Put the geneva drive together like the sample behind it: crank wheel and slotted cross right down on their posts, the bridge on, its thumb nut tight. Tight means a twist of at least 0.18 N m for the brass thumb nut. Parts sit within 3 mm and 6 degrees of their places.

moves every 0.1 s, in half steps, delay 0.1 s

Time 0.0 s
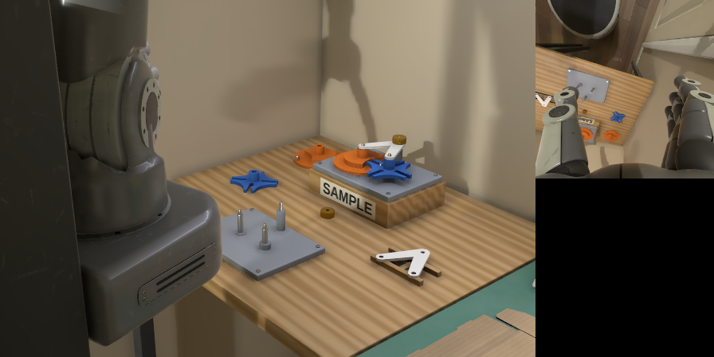C524 R435594562500600500420500559152t500408676i530590678m500590678r470590678e458478478

hold
E493501
E477504
E452508
E423513
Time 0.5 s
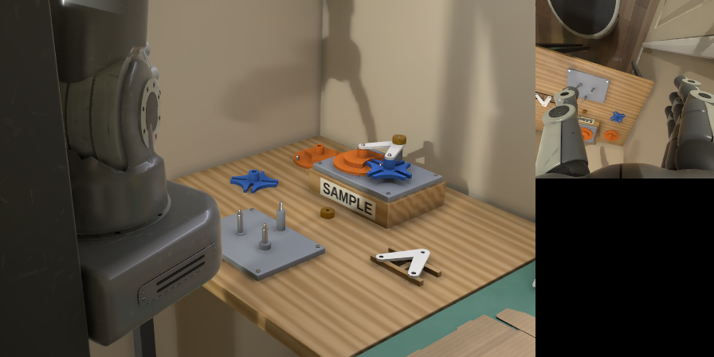C524 R435594562500600500420500559152t500408676i530590678m500590678r470590678e458478478

E396518
E373522
E354525
E341527
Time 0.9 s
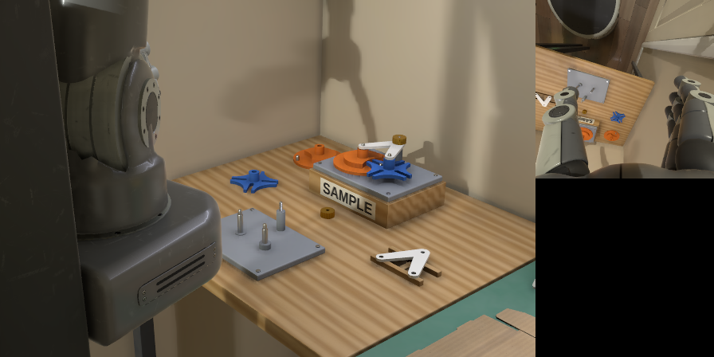C524 R435594562500600500420500559152t500408676i530590678m500590678r470590678e458478478

E334528
E334529
E339528
E351526
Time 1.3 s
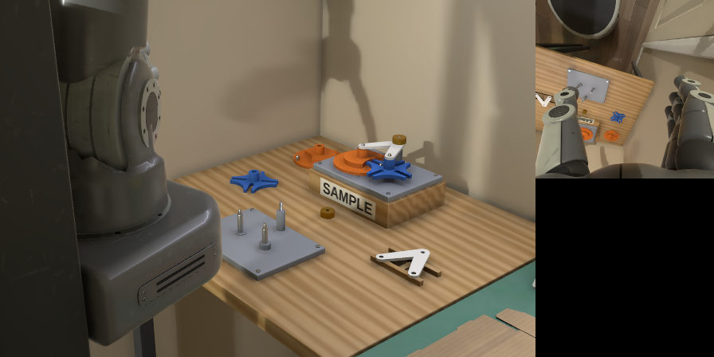C524 R435594562500600500420500559152t500408676i530590678m500590678r470590678e458478478

E369522
E392518
E418514
E448509
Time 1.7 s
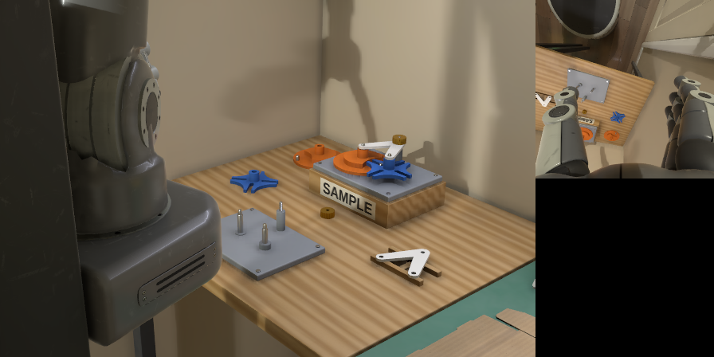C524 R435594562500600500420500559152t500408676i530590678m500590678r470590678e458478478

hold
hold
hold
hold
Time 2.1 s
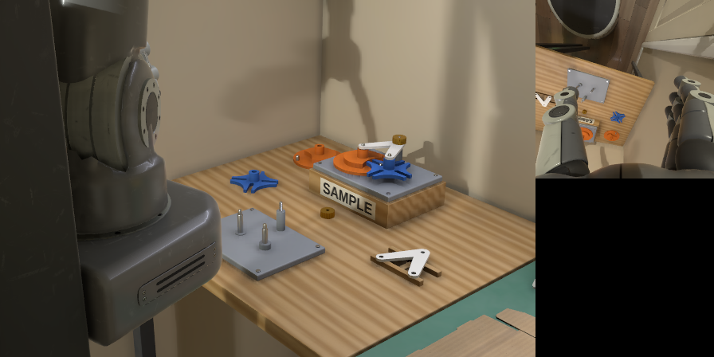C524 R435594562500600500420500559152t500408676i530590678m500590678r470590678e458478478

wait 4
R503500499 B500500501
B500500502
R503500499 B500500503
R503500499 B500500504
R504500501500502500500 B500500505
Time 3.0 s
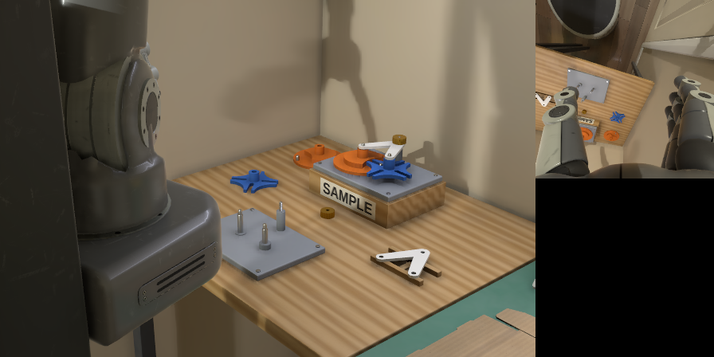C524 R435594562500600500419500559152t500408676i530590678m500590678r470590678e458478478

R507498500 B500500505
R509498501500502500500 B500500506
R512500501500502500500 B500500507
R512500501500502500500 B500500508
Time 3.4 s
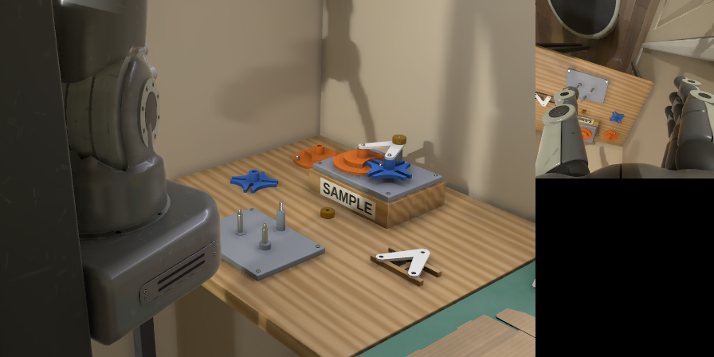C524 R434594562500600500419500559152t500408676i530590678m500590678r470590678e457478478

R512500501500504500500 B500500509
R514500500 B500500510
R516500502500502500500 B500500511
R519500501500504500500 B500500511
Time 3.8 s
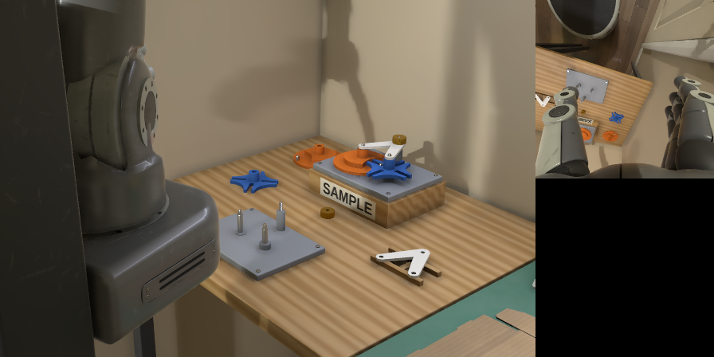C524 R433594562500600500419500558152t500408676i530590678m500590678r470590678e457477478

R520500503500506500500 B500500512
R523500503500506500500 B500500513
R523498503500504500500 B500500513
R524498501500504500500 B500500514
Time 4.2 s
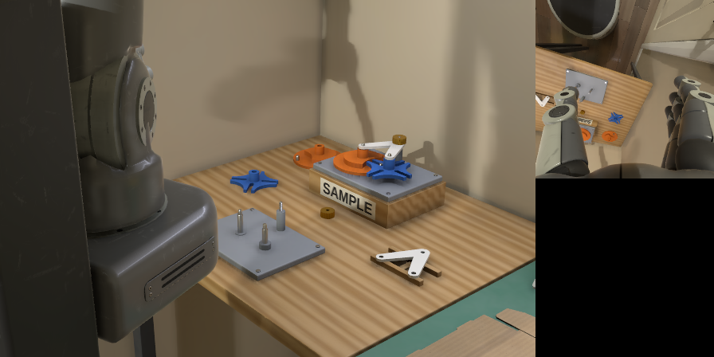C524 R433594562500600500419500558152t500408676i530590678m500590678r470590678e456477478

R527500501500506500500 B500500515
R527500502500506500500 B500500516
R527500502500506500500 B500500516
R529500504500506500500 B500500517
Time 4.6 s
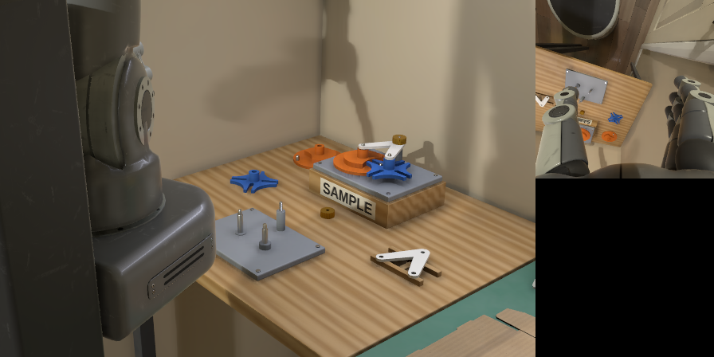C524 R432594562500600500418500558152t500408676i530590678m500590678r470590678e455477478

R530500503500506500500 B500500518
R533500503500506500500 B500500518
R534500502501506499500 B500500518
R534500502500508500500 B500500519
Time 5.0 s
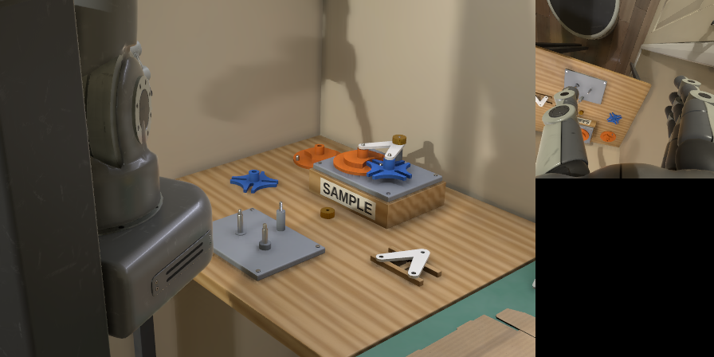C524 R432594562500600500418500557152t500408676i530590678m500590678r470590678e454477478

R535500501500508500500 B500500520
R537500503500508500500 B500500521
R537500504499508499500 B500500521
R539500505499508499500 B500500521
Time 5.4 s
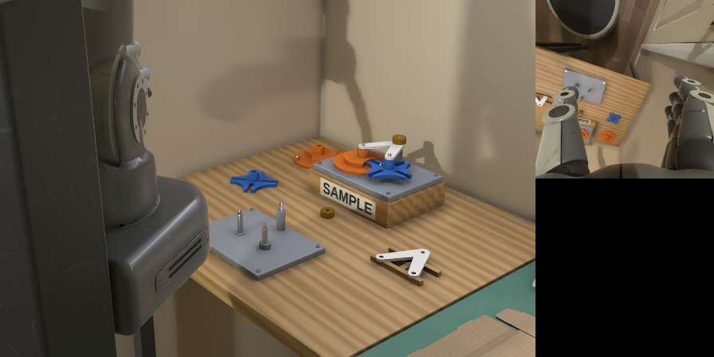C524 R431594562500600500418500557152t500408676i530590678m500590678r470590678e452477478

R541500504500508500500 B500500522
R541500502500508500500 B500500522
R541500503500508500500 B500500523
R542500505500510500500 B500500523
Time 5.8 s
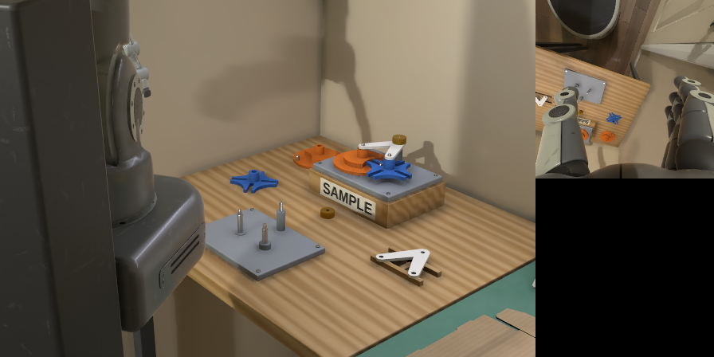C524 R431594562500600500418500557152t500408676i530590678m500590678r470590678e450477478

R544500504500510500500 B500500523
R544498502500510500500 B500500523
R544498503502510499500 B500500524
R545500506502508499500 B500500524
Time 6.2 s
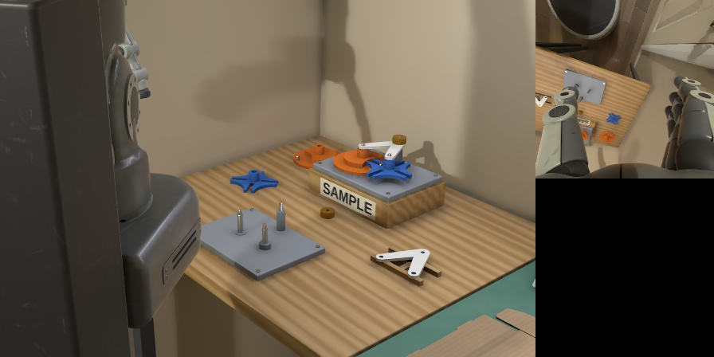C524 R431594562500600500418500557152t500408676i530590678m500590678r470590678e449476477

R544500505500508500500 B500500524
R545500505500510500500 B500500524
R547500504499510498500 B500500525
R546500504499510498500 B500500525
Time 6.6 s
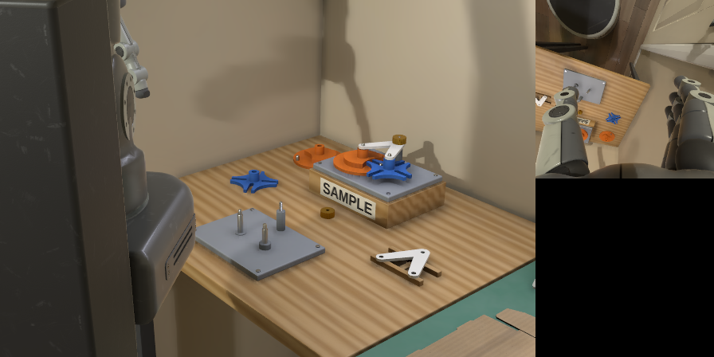C524 R430594562500600500418499557152t500408676i530590678m500590678r470590678e448476477

R546500504500510500500 B500500524
R548500504500510500500 B500500524
R549500504500510500500 B500500525
R545500505500510500500 B500500525
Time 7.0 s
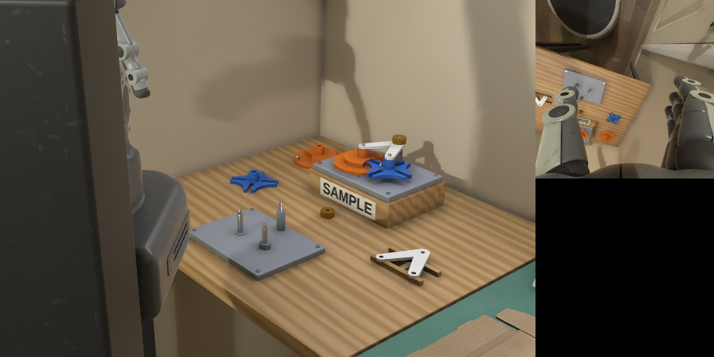C524 R431594562500600500418500557152t500408676i530590678m500590678r470590678e446476477

R546498504500510500500 B500500524
R547500504500510500500 B500500524
R547500504500510500500 B500500524
R545500504499510498500 B500500524
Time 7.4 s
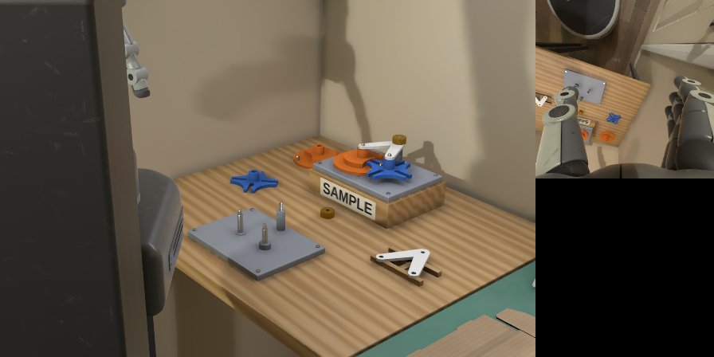C524 R431594562500600500418500557152t500408676i530590678m500590678r470590678e444476477

R546500504499510498500 B500500524
R546500505500508500500 B500500524
R545500504500508500500 B500500524
R545500503500510500500 B500500523
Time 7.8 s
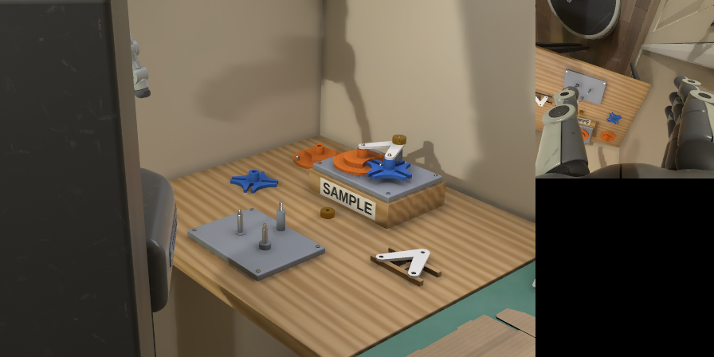C524 R431594562500600500417500556152t500408676i530590678m500590678r470590678e443476477

R545500504500510500500 B500500523
R545500505500510500500 B500500523
R544500504500510500500 B500500522
R544500502500508500500 B500500522
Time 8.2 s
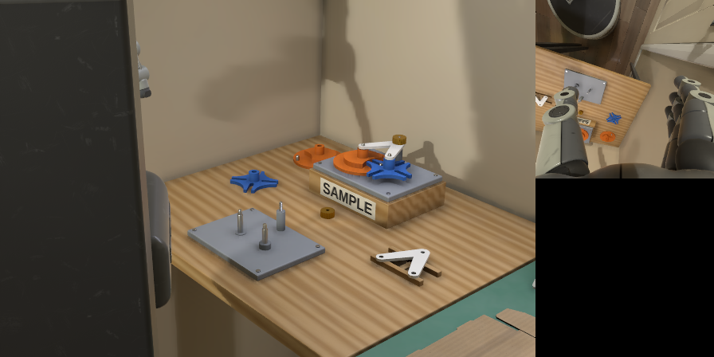C524 R431594562500600500418500557152t500408676i530590678m500590678r470590678e441476477

R544500503500508500500 B500500521
R542500504500510498500 B500500521
R539500505500510498500 B500500520
R539500504500508500500 B500500520
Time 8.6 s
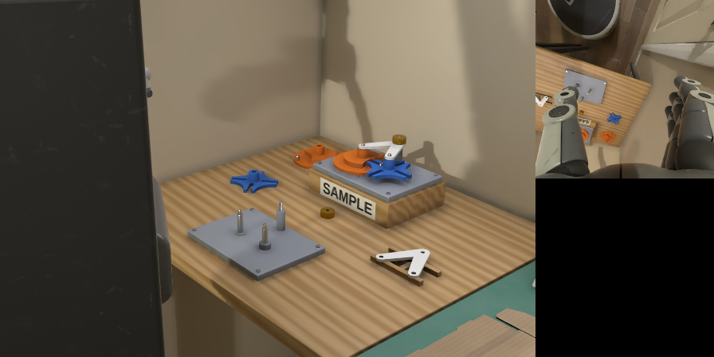C524 R432594562500600500418500557152t500408676i530590678m500590678r470590678e440476476

R539500503500508500500 B500500520
R539498503502508500500 B500500519
R537498504502508500500 B500500518
R536500503500508500500 B500500517
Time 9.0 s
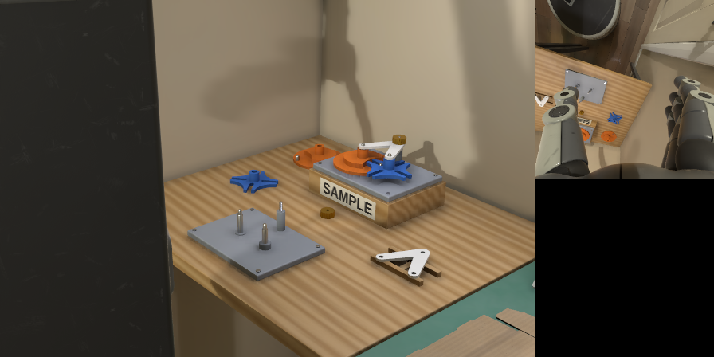C524 R432594562500600500418500558152t500408676i530590678m500590678r470590678e439476476

R536502503500506500500 B500500517
R532500504500506500500 B500500517
R530500502500508500500 B500500516
R530500501500506498500 B500500515
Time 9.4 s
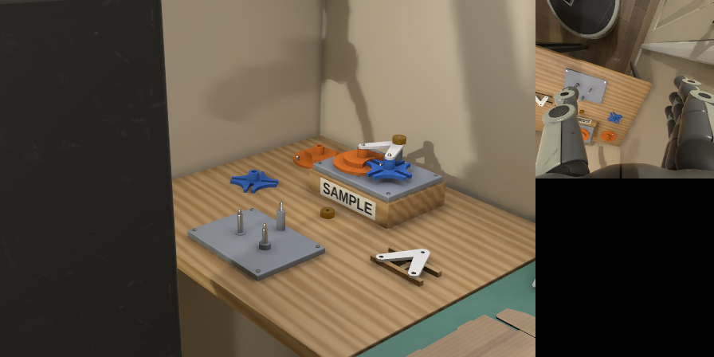C524 R432594562500600500418499558152t500408676i530590678m500590678r470590678e438476476

R532500501500506498500 B500500514
R530500504500506500500 B500500513
R528500504500506500500 B500500513
R526500502500506500500 B500500512
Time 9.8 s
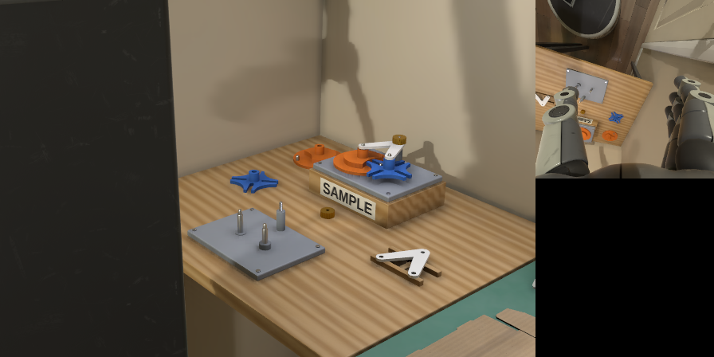C524 R433594562500600500419500558152t500408676i530590678m500590678r470590678e437476476

R522498502500506500500 B500500511
R522498503500504500500 B500500511
R522500501500504500500 B500500510
R522500501500504500500 B500500509
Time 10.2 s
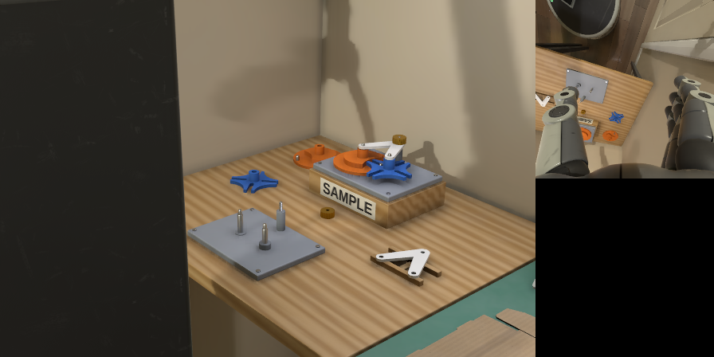C524 R434594562500600500419500558152t500408676i530590678m500590678r470590678e437476476

R520500501500504500500 B500500508
R516500501500504500500 B500500507
R516500501 B500500506
R514500501500502500500 B500500505
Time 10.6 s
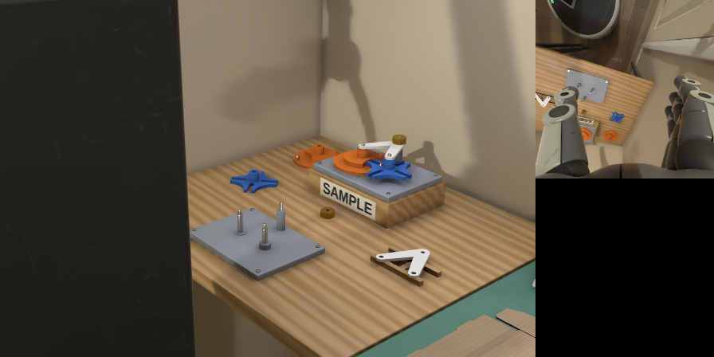C524 R435594562500600500419500559152t500408676i530590678m500590678r470590678e437476476

R512500501500504500500 B500500505
R510500501 B500500504
R508500501 B500500503
R508500501500502500500
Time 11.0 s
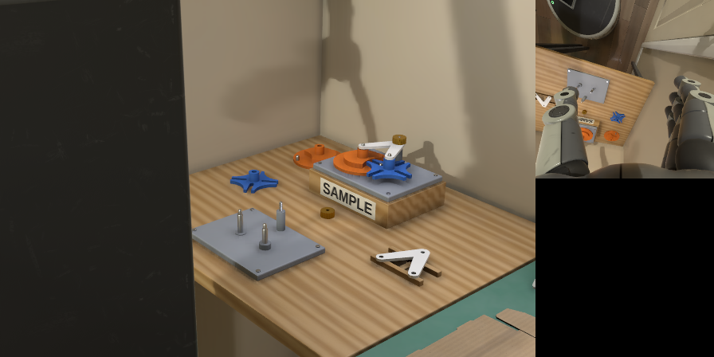C524 R435594562500600500420500559152t500408676i530590678m500590678r470590678e437476476

R506500501
R498500500
R494498497500498500500 B501500500
R496498496 B502500500
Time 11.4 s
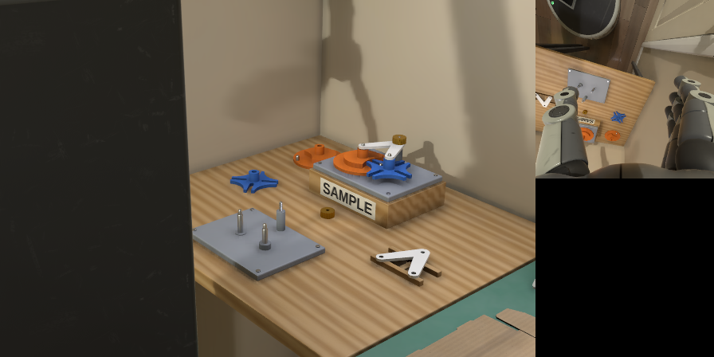C524 R436594562500600500420500560152t500408676i530590678m500590678r470590678e436476476

R503500494 B504500500
R505502490 B505500500
R505500488 B506500500
R505500486 B507500500
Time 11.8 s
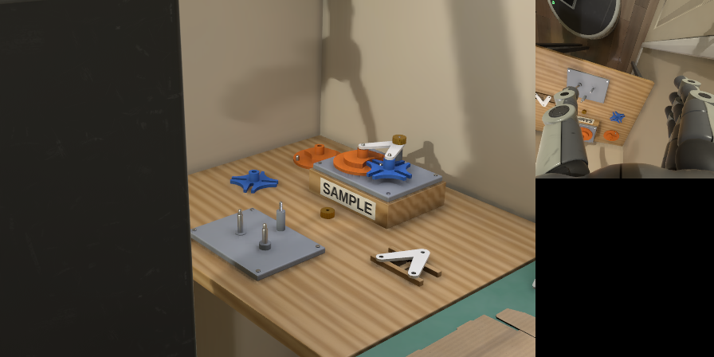C524 R435594562500600500419500559152t500408676i530590678m500590678r470590678e436475476

R507500485 B508500500
R509500485 B509500500
R510500481 B510500500
R510500479 B511500500
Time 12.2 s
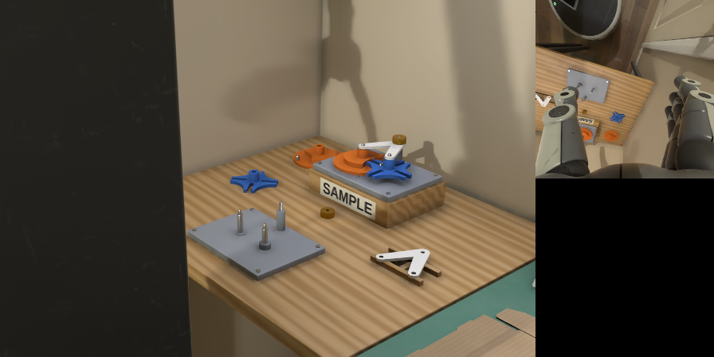C524 R435594562500600500419499559152t500408676i530590678m500590678r470590678e435474477

R510500479 B512500500
R510500477 B513500500
R512500475 B514500500
R512500475 B514500500
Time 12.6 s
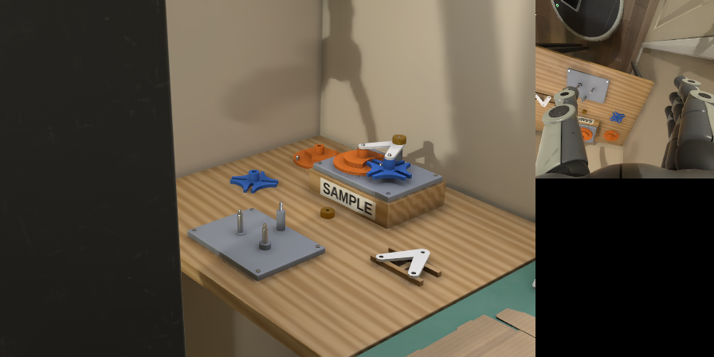C524 R435594562500600500419499559152t500408676i530590678m500590678r470590678e434473477

R512500473 B515500499
R513500471 B515500499
R512500471 B516500500
R514498471 B516500500
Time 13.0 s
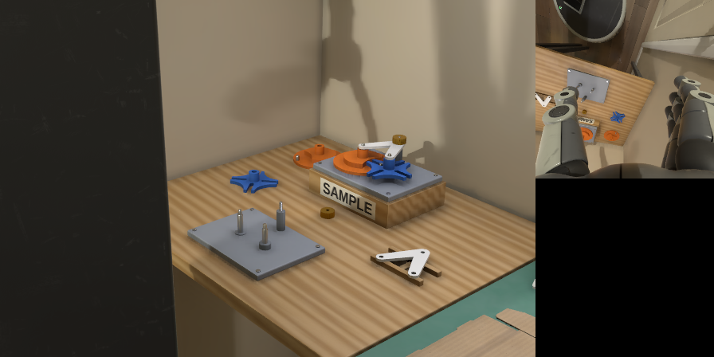C524 R436594562500600500419499559152t500408676i530590678m500590678r470590678e432472478

R514498471 B516500500
R515500469 B517500500
R515500469 B517500500
R512502471 B516500500
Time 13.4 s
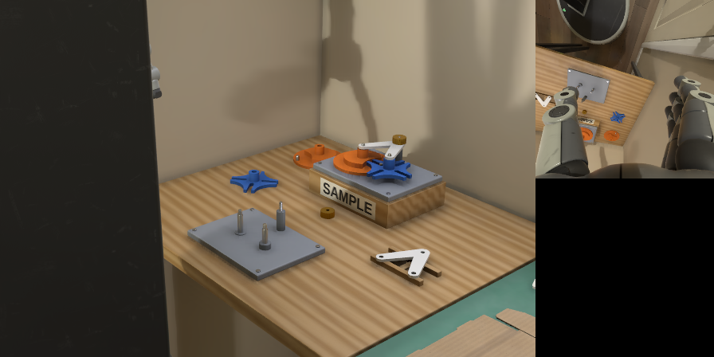C524 R436594562500600500419499559152t500408676i530590678m500590678r470590678e430470479

R515500469 B516500500
R515500469 B516500500
R512500473 B516500500
R512500473 B516500500
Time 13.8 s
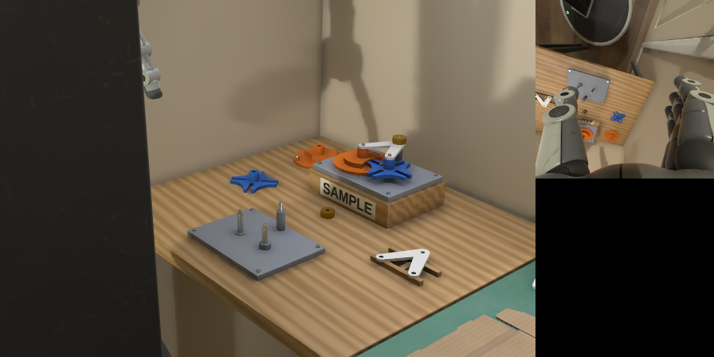C524 R436594562499600501420499559152t500408676i530590678m500590678r470590678e428470479

R512498473 B515500500
R512500473 B514500500
R512500475 B513500500
R512500477 B513500500
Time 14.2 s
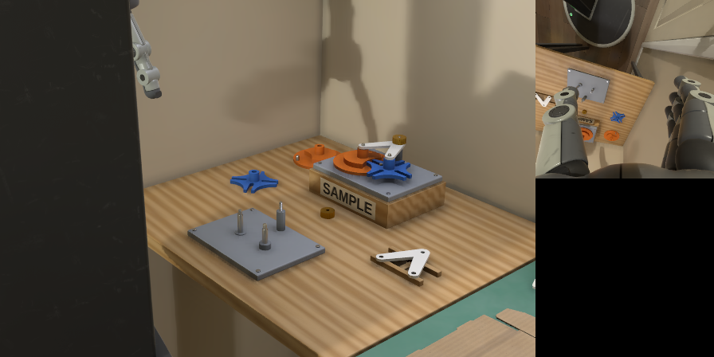C524 R436594561500600500419499559152t500408676i530590678m500590678r470590678e426469480

R510500479 B512500500
R508500479 B511500500
R508500481 B510500500
R507500483 B509500500
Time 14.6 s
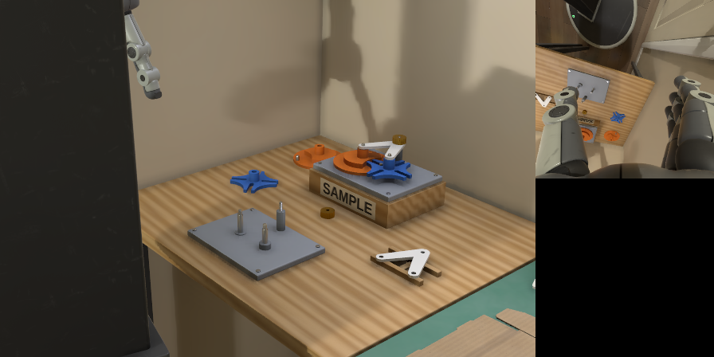C524 R436594561500600500419499559152t500408676i530590678m500590678r470590678e424469480

R507500487 B508500500
R507498489 B507500500
R505500488 B506500500
R505500490 B505500500
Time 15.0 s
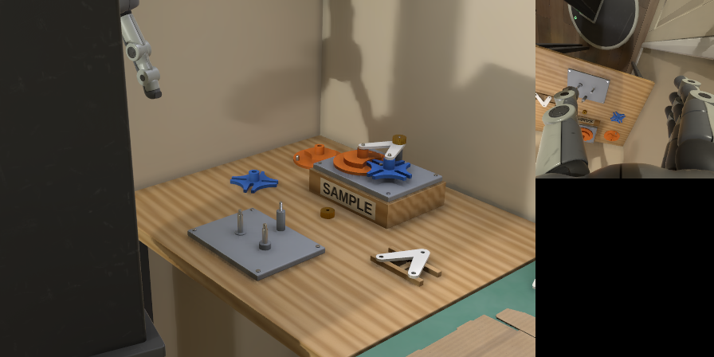C524 R436594562500600500419500559152t500408676i530590678m500590678r470590678e423469480

R504500494 B504500500
R502500496
hold
R498500500 B501500499
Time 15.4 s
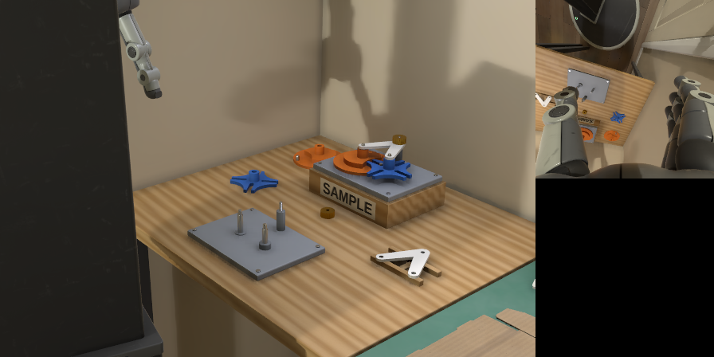C524 R436594562500600500419500559152t500408676i530590678m500590678r470590678e422469481

R496500502
R496500506 B500500498
B500500498
R498500500 B500500497
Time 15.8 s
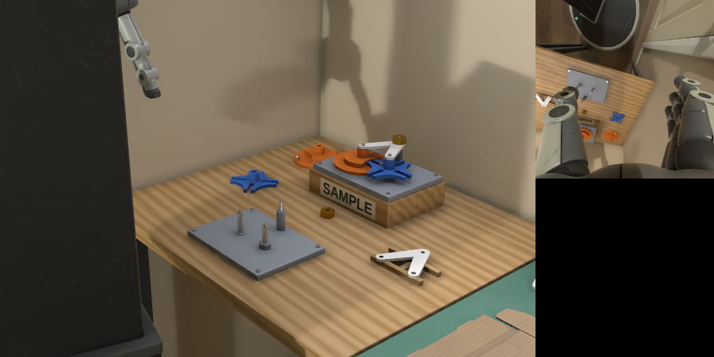C524 R435594562500600500420500560152t500408676i530590678m500590678r470590678e422469481

R496500500500498500500 B500500496
R496500500 B500500495
R496500500 B500500494
R494500500500498500500 B501500494
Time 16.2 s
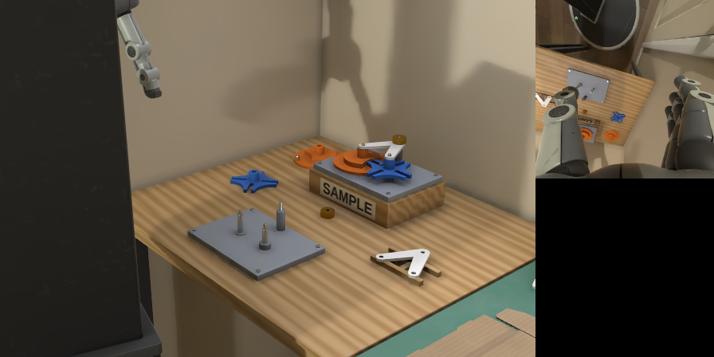C524 R436594562500600500420500560152t500408676i530590678m500590678r470590678e422469481

R494500500 B501500494
R492500500500498500500 B501500493
R492500500500496500500 B500500492
R492500500 B500500491
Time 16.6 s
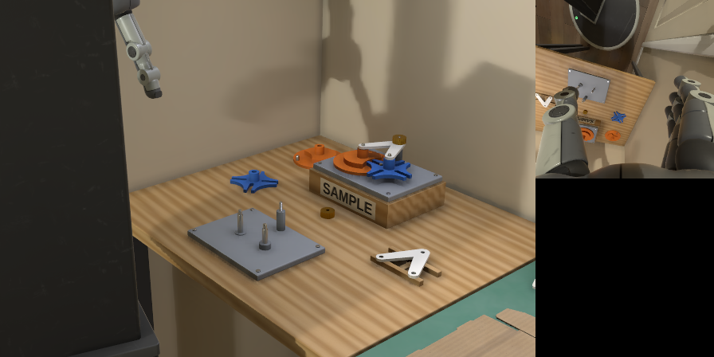C524 R436594562500600500420500560152t500408676i530590678m500590678r470590678e422469481

R492500500500498500500 B501500490
R490500500500496500500 B501500490
R488500502500496500500 B501500490
R488498500500496500500 B501500489
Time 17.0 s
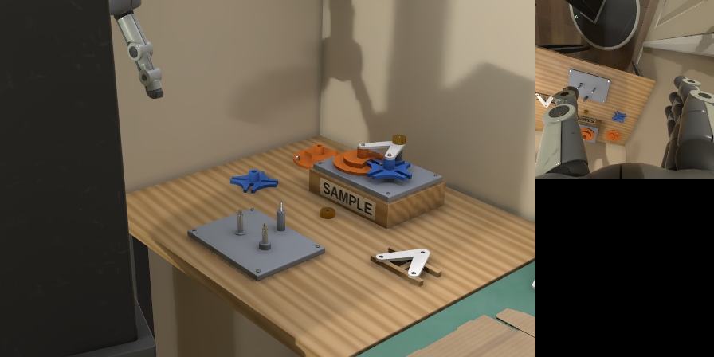C524 R436594562500600500420500560152t500408676i530590678m500590678r470590678e422469481

R488498500500496500500 B501500488
R486500500500496500500 B501500487
R486500500500496500500 B501500487
R484500500500494500500 B501500486
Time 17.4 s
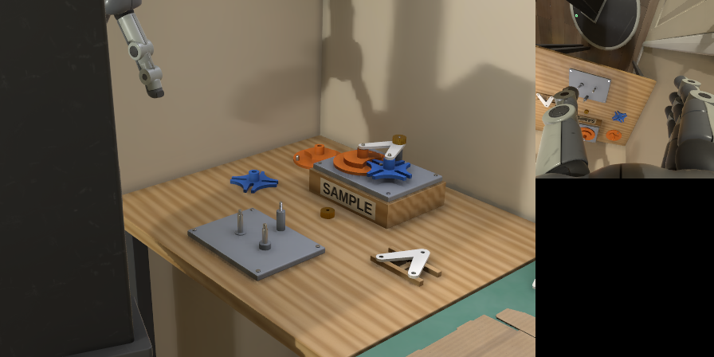C524 R437594562500600500421500561152t500408676i530590678m500590678r470590678e423469481

R484500498500494500500 B501500485
R484500499500494500500 B501500485
R484500499500494502500 B501500485
R482500499500494502500 B501500484
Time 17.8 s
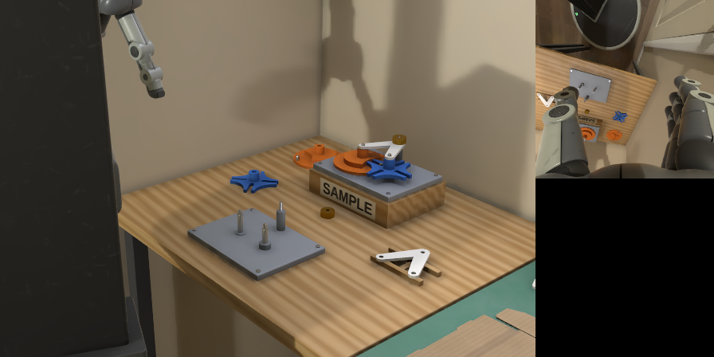C524 R437594562500600500421500561152t500408676i530590678m500590678r470590678e423469481

R480500499500494500500 B502500483
R480500500500494500500 B502500483
R480500502500494500500 B501500482
R480500500500494500500 B501500482
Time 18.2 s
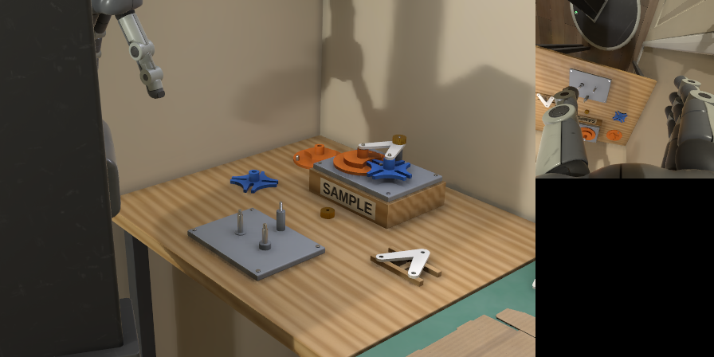C524 R437594562500600500421500561152t500408676i530590678m500590678r470590678e423469481

R480500499500492500500 B502500481
R478500499500492500500 B502500481
R478500501500494500500 B501500481
R478500500500492502500 B501500480
